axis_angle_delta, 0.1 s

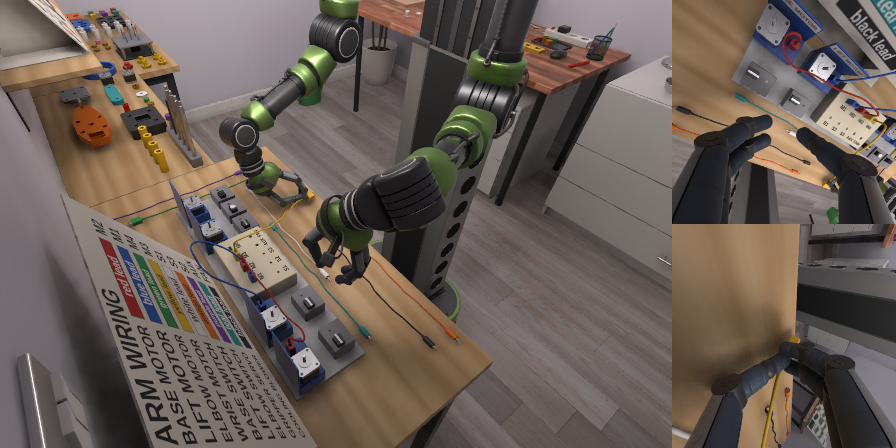R 313 -93 826, -72 32 -62, -67 -6 74, 0, tips 0 -2 142, 12 4 144, -12 5 146. L 463 258 979, 7 -16 -98, 48 -86 18, 26, tips 0 22 145, 12 -21 147, -12 -21 147. Base. Camera 722 606 1502, -43 -57 -70, -81 59 2

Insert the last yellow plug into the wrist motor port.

right position: 0.4 -0.5 0.1; rotation: -0.78 -0.27 0.57 2.2; gripper: 0.1; thumb: 0.0 1.1 -0.5; index: 0.0 -0.6 -0.4; middle: 0.0 -1.2 -0.7
left position: 0.0 0.0 0.0; thumb: 0.0 0.1 0.0; index: 0.0 0.0 0.0; middle: 0.0 0.0 0.0
base: 0.0 0.0 0.0
